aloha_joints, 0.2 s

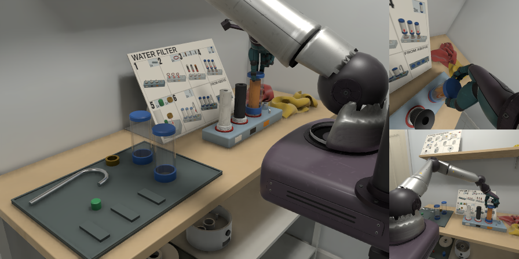R joints -9 58 -73 95 63 36 -7, 482 -382 182, 0 0 -100, 31 -95 0, 49, tips 14 14 124, 24 79 126, 6 78 126, -10 43 56, -22 42 51. Torso joints 754. Base. Camera -124 648 484, 60 -70 -39, -76 -65 0
[-0.156, 1.017, -1.275, 1.664, 1.103, 0.629, -0.128, 0.51, 0.014, 0.014, 0.124, 0.024, 0.079, 0.126, 0.006, 0.078, 0.126, -0.010, 0.043, 0.056, -0.022, 0.042, 0.051, 0.754, 0.000, 0.000, 0.000]

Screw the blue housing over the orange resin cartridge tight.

[-0.120, 0.956, -1.213, 1.676, 1.138, 0.589, -0.288, 0.53, 0.014, 0.012, 0.124, 0.024, 0.081, 0.126, 0.006, 0.080, 0.126, -0.010, 0.043, 0.055, -0.022, 0.042, 0.051, 0.755, 0.000, 0.000, 0.000]
